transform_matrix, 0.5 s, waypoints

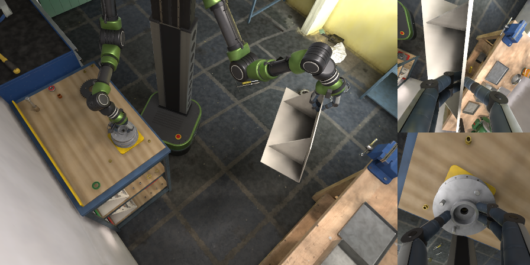R 528 -27 964, 0 -1 -100, 6 -100 1, 43, tips 0 -30 145, 12 30 146, -12 31 146. L 341 781 1379, 2 23 -97, 7 97 23, 0, tips 0 6 145, 12 -8 146, -12 -8 146. Base. Camera 1005 461 2176, -44 -9 -89, -33 94 7
right matrix: 0.998 0.063 0.002 0.528 0.063 -0.998 -0.011 -0.027 0.001 0.012 -1.000 0.964; gripper: 0.043; thumb: 0.000 -0.030 0.145; index: 0.012 0.030 0.146; middle: -0.012 0.031 0.146
left matrix: -0.997 0.072 0.017 0.341 0.074 0.972 0.225 0.781 0.000 0.226 -0.974 1.379; gripper: 0.000; thumb: 0.000 0.006 0.145; index: 0.012 -0.008 0.146; middle: -0.012 -0.008 0.146
base: 0.000 0.000 0.000

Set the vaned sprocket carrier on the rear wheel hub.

right matrix: 0.998 0.063 0.002 0.529 0.063 -0.998 -0.011 -0.027 0.002 0.011 -1.000 0.964; gripper: 0.055; thumb: 0.000 -0.036 0.145; index: 0.012 0.036 0.146; middle: -0.012 0.036 0.147
left matrix: -0.997 0.072 0.016 0.341 0.074 0.972 0.225 0.781 0.001 0.225 -0.974 1.380; thumb: 0.000 -0.016 0.132; index: 0.012 0.012 0.136; middle: -0.012 0.012 0.136
